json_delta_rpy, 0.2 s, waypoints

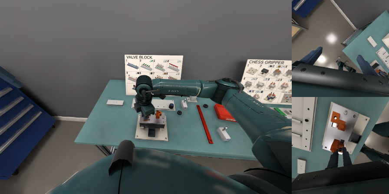R 398 -59 959, 0 0 -100, -95 -31 0, 15. L 403 400 1210, 24 8 -97, 34 -94 0, 110. Base. Head -10 45. Camera 109 -14 1396, 70 -12 -71, -17 -98 0

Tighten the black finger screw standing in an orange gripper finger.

{"right": {"position": {"x": -2.2, "y": -0.7, "z": 0.0}, "rotation": {"roll": 0.0, "pitch": 0.0, "yaw": 29.5}}, "left": {"position": {"x": 0.3, "y": -0.2, "z": 0.0}}, "base": {"forward": 0.0, "left": -0.1, "turn_left": 0.0}}
